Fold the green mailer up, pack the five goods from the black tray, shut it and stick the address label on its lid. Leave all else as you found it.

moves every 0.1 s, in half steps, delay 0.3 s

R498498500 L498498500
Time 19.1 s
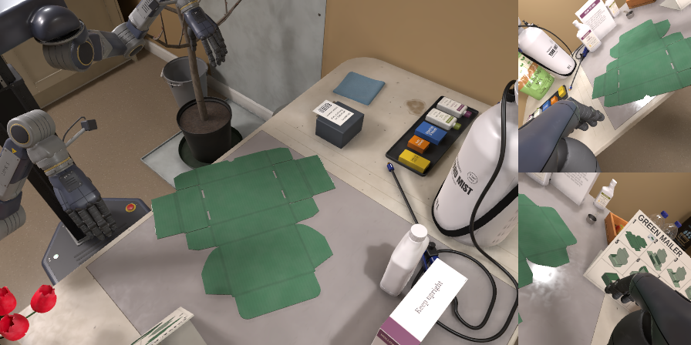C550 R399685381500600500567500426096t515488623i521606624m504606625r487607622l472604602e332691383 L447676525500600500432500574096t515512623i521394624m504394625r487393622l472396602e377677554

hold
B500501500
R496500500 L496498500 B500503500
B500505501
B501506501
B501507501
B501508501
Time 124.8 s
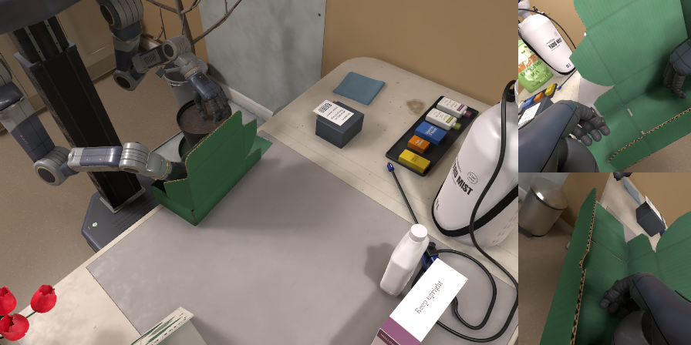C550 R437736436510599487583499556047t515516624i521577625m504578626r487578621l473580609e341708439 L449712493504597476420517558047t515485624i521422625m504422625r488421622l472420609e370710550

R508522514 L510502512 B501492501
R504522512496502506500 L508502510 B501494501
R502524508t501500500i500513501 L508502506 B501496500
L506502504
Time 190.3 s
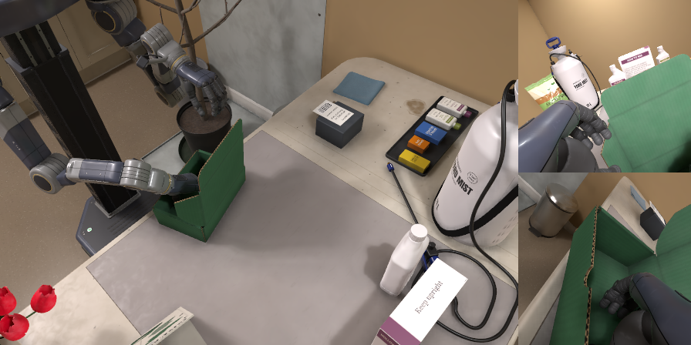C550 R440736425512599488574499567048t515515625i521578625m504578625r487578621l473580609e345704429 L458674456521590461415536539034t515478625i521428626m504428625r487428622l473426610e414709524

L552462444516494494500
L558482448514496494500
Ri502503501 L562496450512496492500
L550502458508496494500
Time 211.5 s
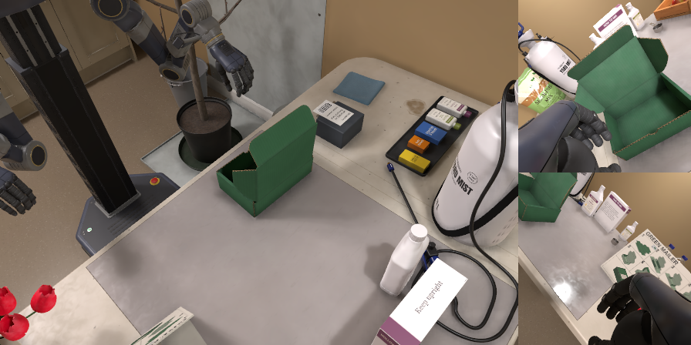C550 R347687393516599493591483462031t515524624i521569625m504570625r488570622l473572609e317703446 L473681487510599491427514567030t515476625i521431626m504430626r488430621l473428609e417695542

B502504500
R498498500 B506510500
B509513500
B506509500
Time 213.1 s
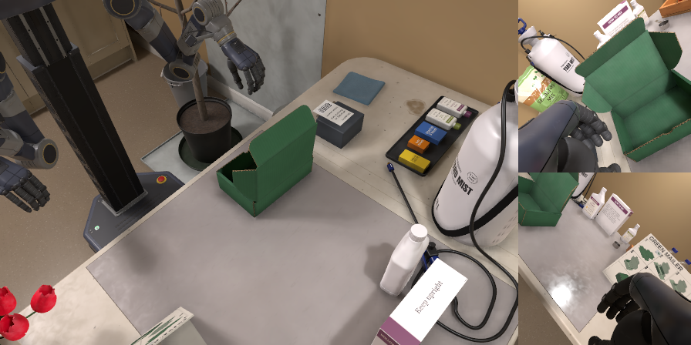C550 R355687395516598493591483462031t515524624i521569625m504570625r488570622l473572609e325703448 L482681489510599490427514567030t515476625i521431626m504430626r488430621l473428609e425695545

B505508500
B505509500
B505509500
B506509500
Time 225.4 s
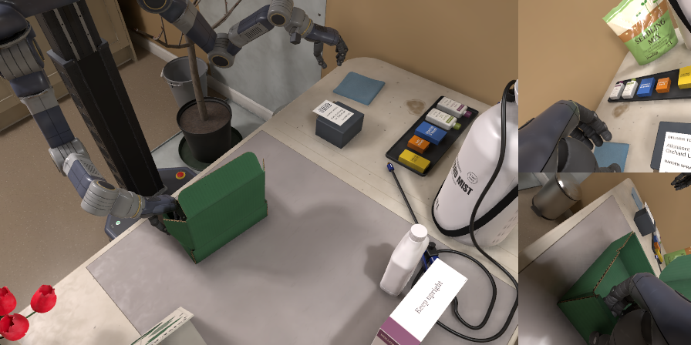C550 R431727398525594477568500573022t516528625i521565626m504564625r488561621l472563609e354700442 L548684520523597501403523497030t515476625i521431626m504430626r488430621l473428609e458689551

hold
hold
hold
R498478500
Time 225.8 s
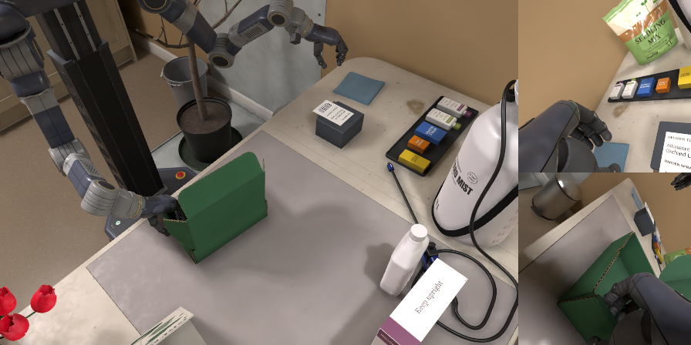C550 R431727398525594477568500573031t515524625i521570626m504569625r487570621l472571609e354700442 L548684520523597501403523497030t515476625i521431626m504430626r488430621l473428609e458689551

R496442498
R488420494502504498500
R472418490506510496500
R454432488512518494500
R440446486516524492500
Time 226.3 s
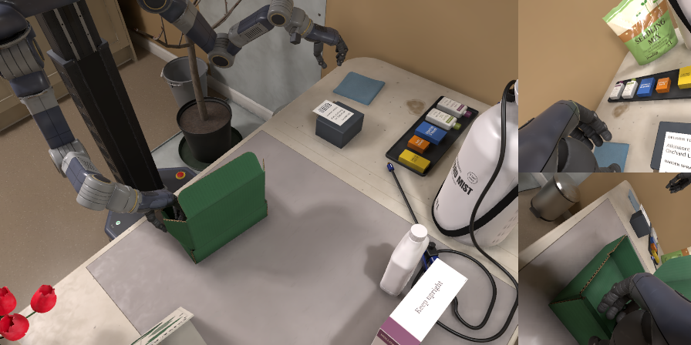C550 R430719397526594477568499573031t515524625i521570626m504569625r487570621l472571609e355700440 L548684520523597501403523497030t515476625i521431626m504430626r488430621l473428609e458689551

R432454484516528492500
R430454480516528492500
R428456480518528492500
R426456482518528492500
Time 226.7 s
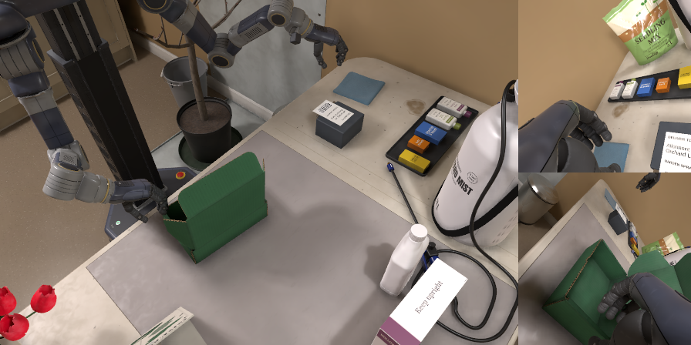C550 R420705395527594481578489561031t515524625i521570626m504569625r487570621l472572609e355699438 L548684520523597501403523497030t515476625i521431626m504430626r488430621l473428609e458689551

R426458482516528492500
R430458482516528492500
R434456482516528490500
R434454482516528490500e478494478
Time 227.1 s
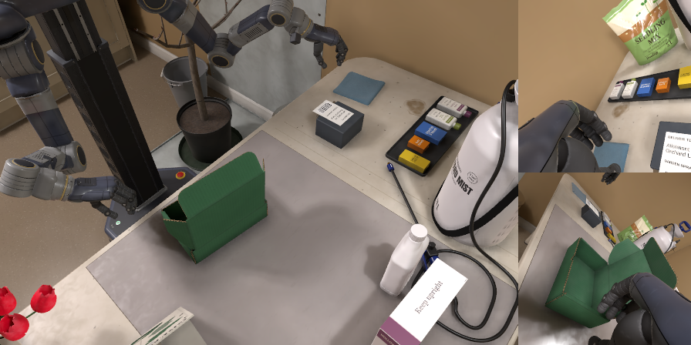C550 R404695391530594487588477541031t515524625i521570626m504569625r487570621l472572609e352700439 L548684520523597501403523497030t515476625i521431626m504430626r488430621l473428609e458689551

R432454482518528492500e462492474
R428454480518528492500e454490474
R444466486512520494500e462492482
R474486494506508498500e480496492
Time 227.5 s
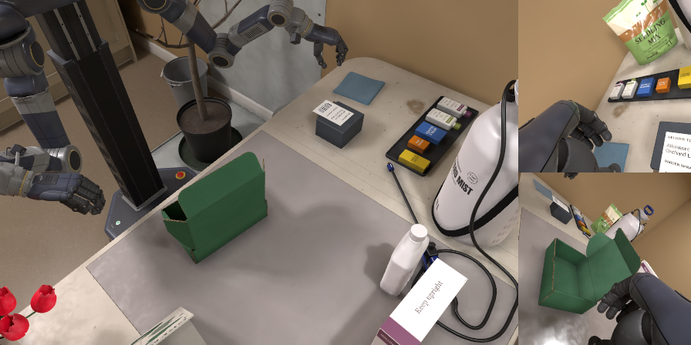C550 R390685387535593492593467518031t515524625i521570626m504569625r487570621l472572609e349699436 L548684520523597501403523497030t515476625i521431626m504430626r488430621l473428609e458689551

hold
R500500500500500500500
hold
L498498506 B500500498
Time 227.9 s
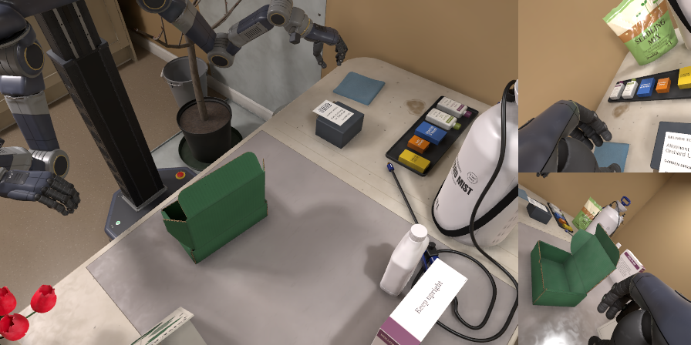C550 R381679385538593495593463504031t515524625i521570626m504569625r487570621l472572609e342698433 L548684520523597501403523497030t515476625i521431626m504430626r488430621l473428609e458689551

L496498516500498500500 B500500495
L496498520 B500501492
L496498516500498500500 B500501493
L498498510
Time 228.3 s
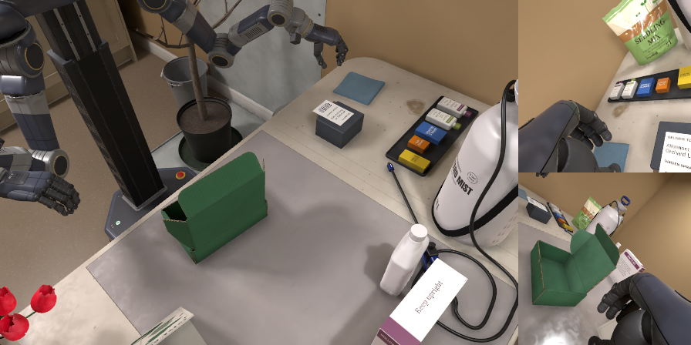C550 R380680385538593495593463504031t515524625i521570626m504569625r487570621l472572609e341698433 L548684520523597501403523498030t515476625i521431626m504430626r488430621l473428609e458689551

hold
hold
hold
hold
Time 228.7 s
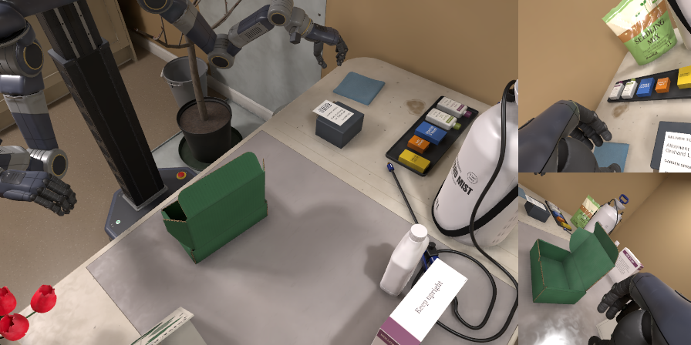C550 R379679385537593494593463502031t515524625i521570626m504569625r487570621l472572609e340698433 L548684520522597501403522498030t515476625i521431626m504430626r488430621l473428609e458689550

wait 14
R500508510498486506500e476496496
R500516520496472512500e452492494
R498522524496468514500e448490492
R500524524496468514500e454490492
R502524524496468514500e458486490
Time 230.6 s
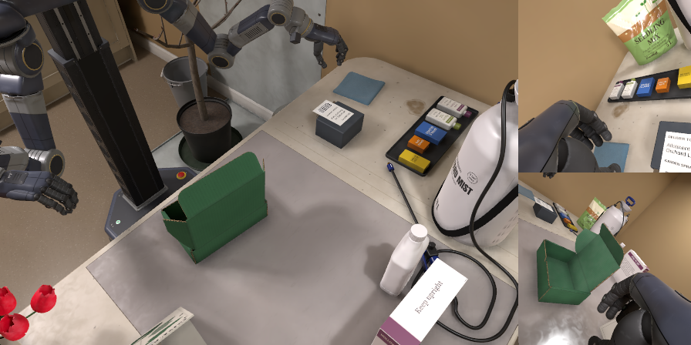C550 R379681386535594496593466510031t515524625i521570626m504569625r487570621l472572609e338697433 L548684520522597501403522498030t515476625i521431626m504430626r488430621l473428609e458689550

R502522526496470516500e462484488
R502522526496470516500e464484486
R502522526496468514500e468482484
R502522526496468514500e472482482
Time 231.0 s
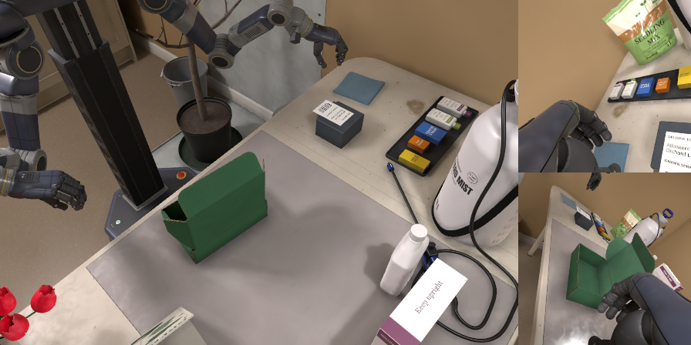C550 R379686391524597500591477533031t515524625i521570626m504569625r487570621l472572609e328695431 L548684520522597501403522498030t515476625i521431626m504430626r488430621l473428609e458689550

R502522528496468514500e476482482
R504522528496468514500e480482480
R504520526496468514500e484480476
R502520526496468514500e486478474
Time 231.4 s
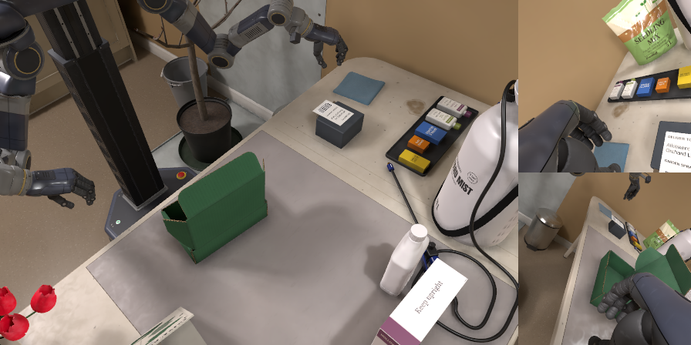C550 R379692397513599501583489555031t515524625i521570626m504569625r487570621l472572609e321691428 L548684520522597501403522498030t515476625i521431626m504430626r488430621l473428609e458689550

R502518524496470514500e490480476
R500510514498482508500e496488484
Re498496494
R498500502
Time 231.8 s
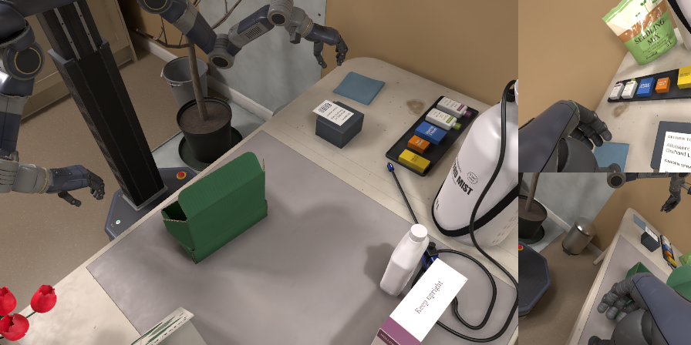C550 R380697403501600500568499574031t515524625i521570626m504569625r487570621l472572609e317687423 L548684520522597501403522498030t515476625i521431626m504430626r488430621l473428609e458689550

hold
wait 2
R490488494500514492500e482498512
R480478488502526484500e464496526
R474474486502530480500e458496532
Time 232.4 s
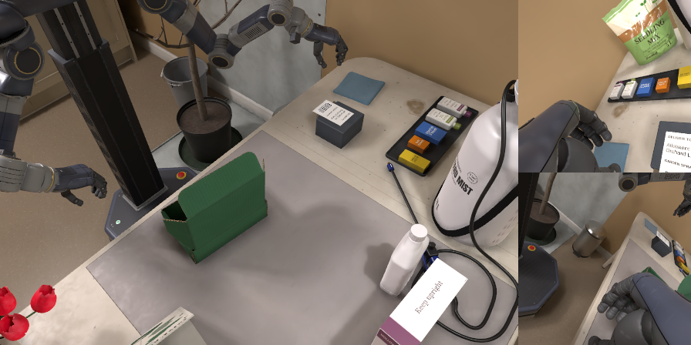C550 R380698404499600499564501577031t515524625i521570626m504569625r487570621l472572609e316685421 L548684520522597501403522498030t515476625i521431626m504430626r488430621l473428609e458689550

R474474486502530480500e464500534
R476474486502530480500e476508538
R476476486502530480500
R476478484504530482500
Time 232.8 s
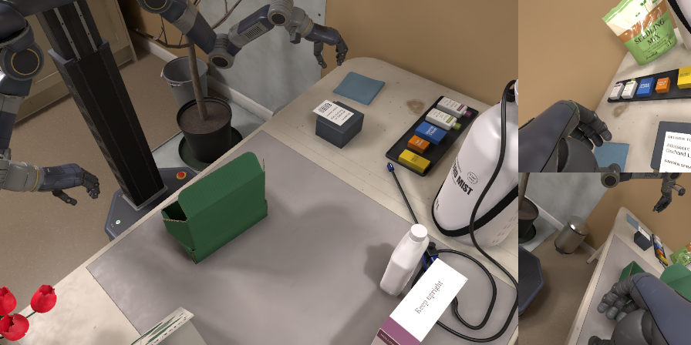C550 R377694402509600499575494566031t515524625i521570626m504569625r487570621l472572609e310685426 L548684520522597501403522498030t515476625i521431626m504430626r488430621l473428609e458689550

R476476484504530482500e512522538
R476476486502530480500e516524538
R476476486502530480500
R478474486502530482500
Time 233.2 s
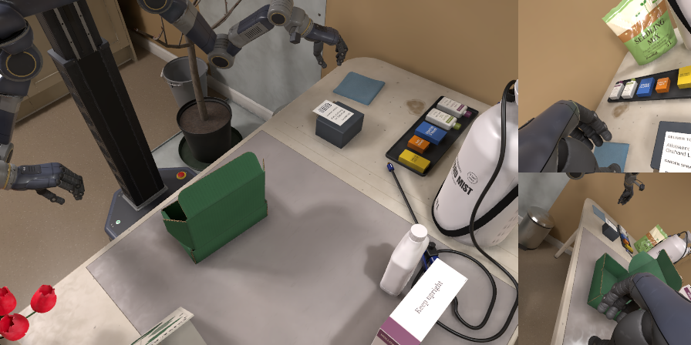C550 R372688398523597498586481547031t515524625i521570626m504569625r487570621l472572609e307688435 L548684520522597501403522498030t515476625i521431626m504430626r488430621l473428609e458689550

R478474488502530482500e524520528
R476476488504530480500e538524526
R476478488504530480500e542524522
R476478488502530482500e540520520
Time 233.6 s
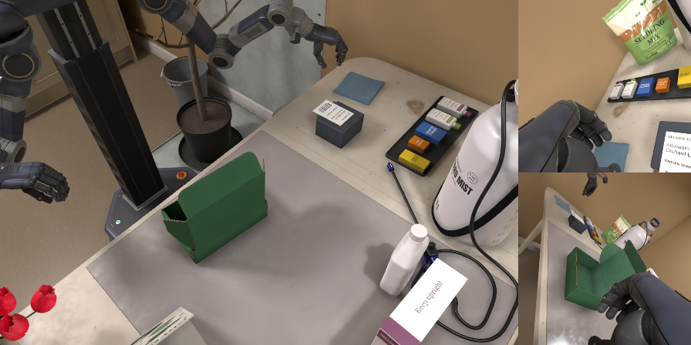C550 R368683394536593492591467526031t515524625i521570626m504569625r487570621l472572609e310692443 L548684520522597501403522498030t515476625i521431626m504430626r488430621l473428609e458689550

R476478488502530482500e540518516
R478478488502530482500e540514514
R480478488502530482500e538512514
R480476488502530480500e536510512
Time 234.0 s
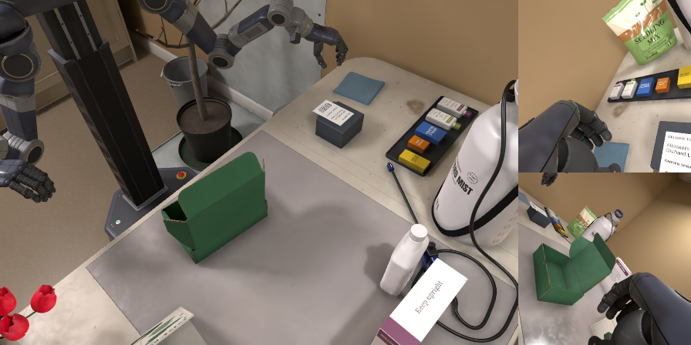C550 R363677391547587485588453504031t515524625i521570626m504569625r487570621l472572609e318697448 L548684520522597501403522498030t515476625i521431626m504430626r488430621l473428609e458689550

R478476488502530480500e534510510
R478478488502528482500e534508510
R478478488504530480500e536506512
R478478488504530480500e534506514
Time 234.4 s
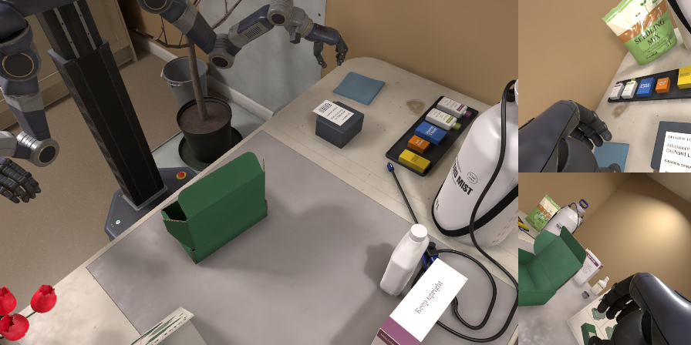C550 R359672388555580474579441483031t515524625i521570626m504569625r487570621l472572609e327700452 L548684520522597501403522498030t515476625i521431626m504430626r488430621l473428609e458689550

R480480486502528482500e528506512
R488486490500518490500
hold
hold
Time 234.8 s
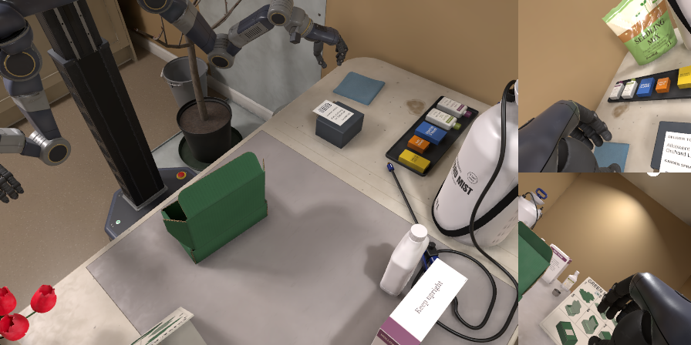C550 R355667384559572463563431465031t515524625i521570626m504569625r487570621l472572609e335702454 L548684520522597501403522498030t515476625i521431626m504430626r488430621l473428609e458689550

hold
hold
R498500502 B501500500
B508500500
B520500501
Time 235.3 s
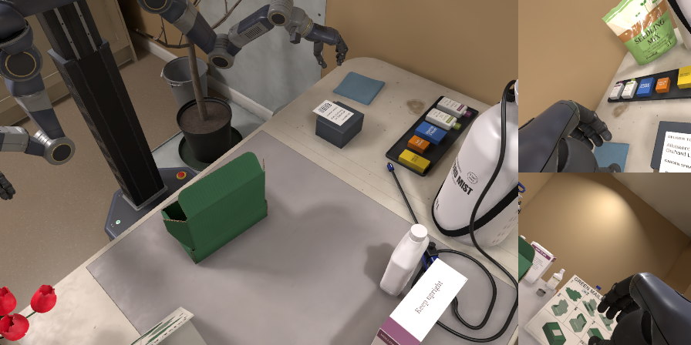C550 R354665383559569459557428461031t515524625i521570626m504569625r487570621l472572609e336702455 L548684520522597501403522498030t515476625i521431626m504430626r488430621l473428609e458689550

B533501502
B543501502
B549501502
B550500503
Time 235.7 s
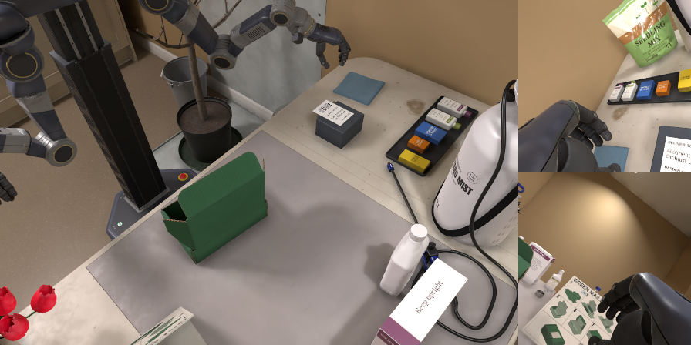C550 R357665380559569458557428461031t515524625i521570626m504569625r487570621l472572609e339702452 L551683517523597500403523498030t515476625i521431626m504430626r488430621l473428609e461689547

B545500503
B537500502
R492498506500500498500 B525501501
B512501500
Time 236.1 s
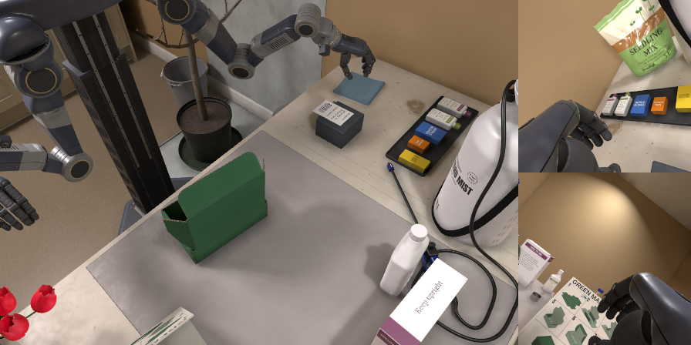C550 R375665364559570459558428461031t515524625i521570626m504569625r487570621l472572609e355702438 L568685503522598501403522497030t515476625i521431626m504430626r488430621l473428609e476689534

B507506497
B513516491
R502498502 B524527485
B531533481
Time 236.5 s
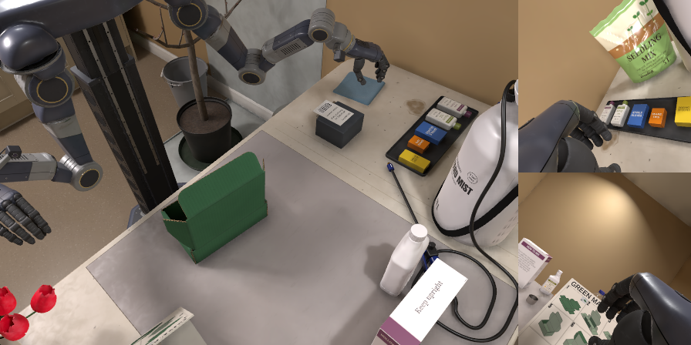C550 R382665358560570460558428461031t515524625i521570626m504569625r487570621l472572609e364702431 L575684497522597501403522497030t515476625i521431626m504430626r488430621l473428609e485689527

B532534481
B526529484
B516518490
B505509495
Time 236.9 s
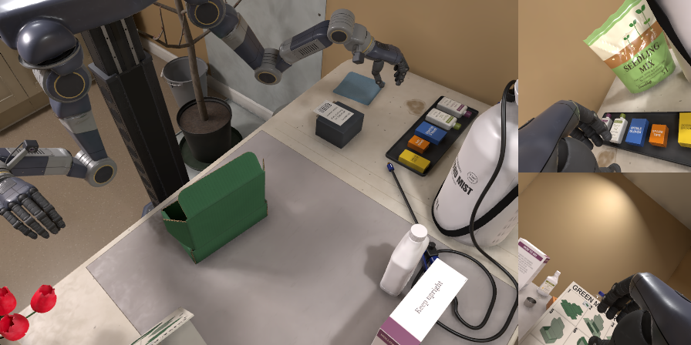C550 R392665361558569457556428459031t515524625i521570626m504569625r487570621l472572609e375702433 L591684491522597500403522501030t515476625i521431626m504430626r488430621l473428609e500689524

B499512494
B498526488
B499540481
B499549477
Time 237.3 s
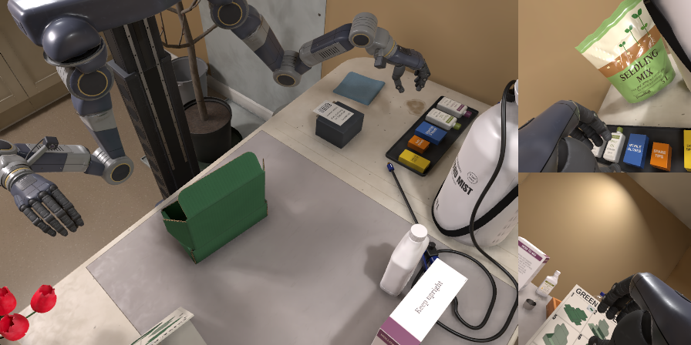C550 R398665362556569455554428457031t515524625i521570626m504569625r487570621l472572609e385702435 L601684486523597499403523504030t515476625i521431626m504430626r488430621l473428609e513689522

B499550476
B500545479
B500534484
B500518491
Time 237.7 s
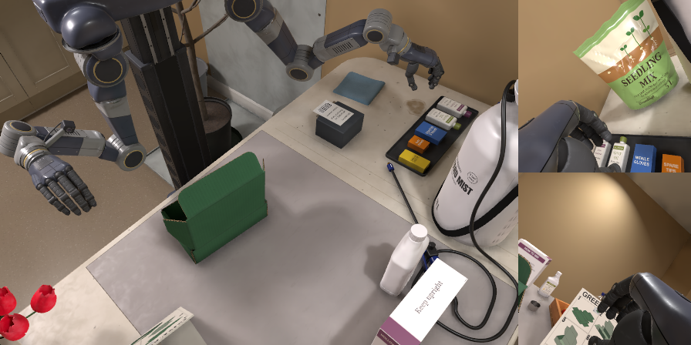C550 R404665377554569452552428454031t515524625i521570626m504569625r487570621l472572609e394702448 L614685488522598498403522510030t515476625i521431626m504430626r488430621l473428609e525689528

hold
hold
hold
hold
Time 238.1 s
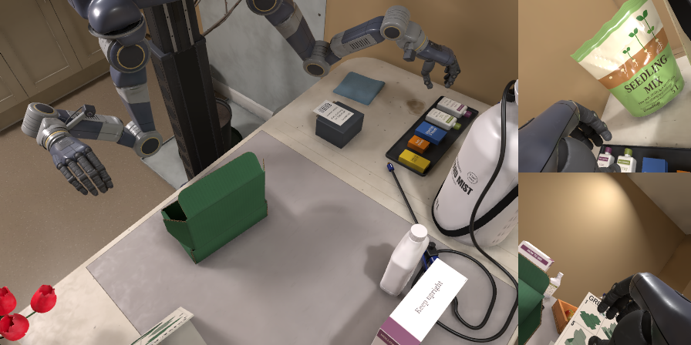C550 R408665386551569450550428452031t515524625i521570626m504569625r487570621l472572609e402702459 L622685489522598497403522514030t515476625i521431626m504430626r488430621l473428609e538689533

hold
hold
hold
hold
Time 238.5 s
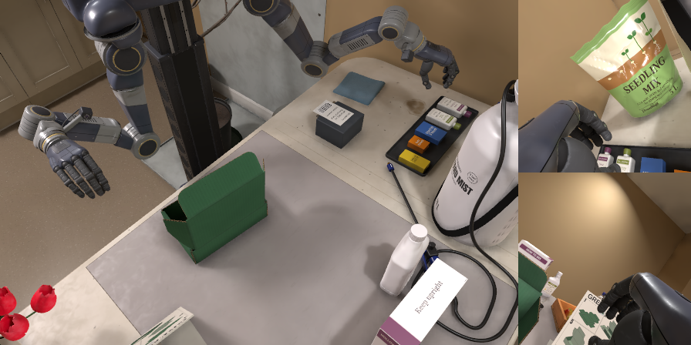C550 R407665385552569450550428452031t515524625i521570626m504569625r487570621l472572609e402702459 L621684488522597497404522514030t515476625i521431626m504430626r488430621l473428609e538689533

hold
Lt500504501i501494501m501498500r500501500
Lt500515502i501483502m501489501r500511495l501505499
Lt500527500i502473500m501476501r501528475l504521489
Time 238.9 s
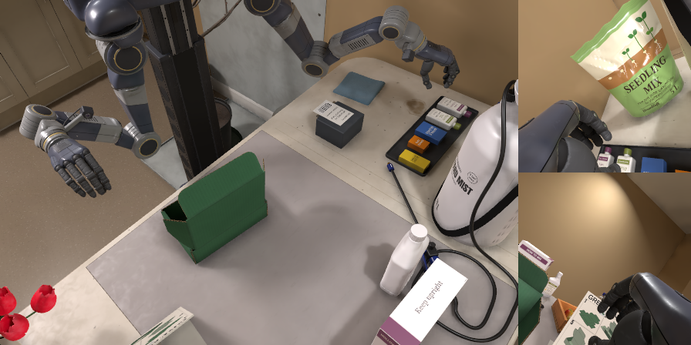C550 R407665385552569450550428452031t515524625i521570626m504569625r487570621l472572609e402702459 L621684488522597497404522514030t515476625i521431626m504430626r488430621l473428609e538689533

Lt500530498i502473498m502471500r502528458l507534468
Lt500523497m502474499r501517454l505528458
Li501490498m501485498l502510465
Li501495499r500500486l500500480
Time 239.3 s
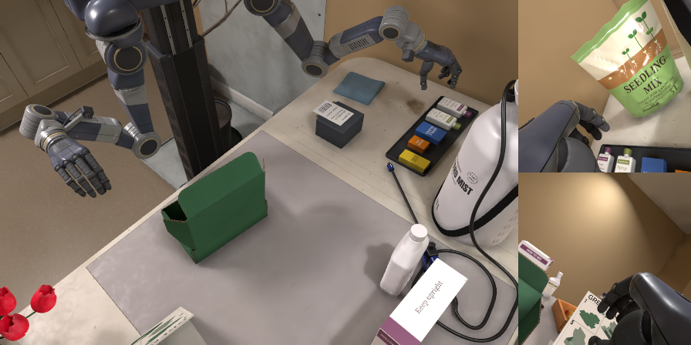C550 R407665385552569450550428452031t515524625i521570626m504569625r487570621l472572609e402702459 L621684488522597497404522514068t515495626i522410627m505414627r489450607l475442604e538689533

Lm500498499r501500495l500499495
Ll500500498
R494500500500498500500 L498502500498498500500t500492501i500504501m500504500l500500498
R476508494504488506500 L492514490494486502500t500484501i500512501m500512500
